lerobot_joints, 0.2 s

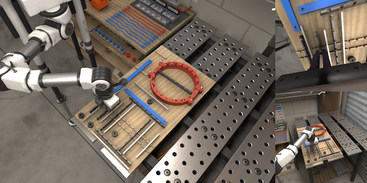R joints 61 100 -82 115 -78 94 -45, 675 -22 41, 0 -1 -100, 99 16 -1, 11. Torso joints 640. Base. Camera 1077 -176 859, -41 32 -85, 60 80 1
{"j1.pos": 61.3, "j2.pos": 99.7, "j3.pos": -81.7, "j4.pos": 115.0, "j5.pos": -77.7, "j6.pos": 93.8, "j7.pos": -44.6, "grip.pos": 10, "t1.pos": 639.6, "forward.pos": 0.0, "left.pos": 0.0, "turn_left.pos": 0.0}

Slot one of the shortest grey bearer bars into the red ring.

{"j1.pos": 61.4, "j2.pos": 99.5, "j3.pos": -82.0, "j4.pos": 115.1, "j5.pos": -78.0, "j6.pos": 93.5, "j7.pos": -44.5, "grip.pos": 10, "t1.pos": 639.6, "forward.pos": 0.0, "left.pos": 0.0, "turn_left.pos": 0.0}
